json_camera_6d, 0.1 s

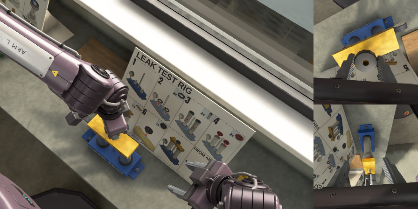R 62 178 707, -53 1 85, -63 67 -40, 64. L -121 63 790, -10 45 89, -38 -84 38, 43. Base. Camera 970, 10 -44 -89
{"right": {"position": [0.062, 0.178, 0.707], "rotation": [0.570, 0.742, 0.353, -0.625, 0.670, -0.400], "gripper": 0.064}, "left": {"position": [-0.121, 0.063, 0.790], "rotation": [-0.921, 0.299, -0.251, -0.378, -0.843, 0.383], "gripper": 0.043}, "base": [0.000, 0.000, 0.000]}

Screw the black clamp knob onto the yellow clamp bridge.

{"right": {"position": [0.062, 0.178, 0.707], "rotation": [0.570, 0.742, 0.353, -0.625, 0.670, -0.400], "gripper": 0.064}, "left": {"position": [-0.122, 0.064, 0.790], "rotation": [-0.921, 0.299, -0.251, -0.378, -0.843, 0.383], "gripper": 0.033}, "base": [0.000, 0.000, 0.000]}
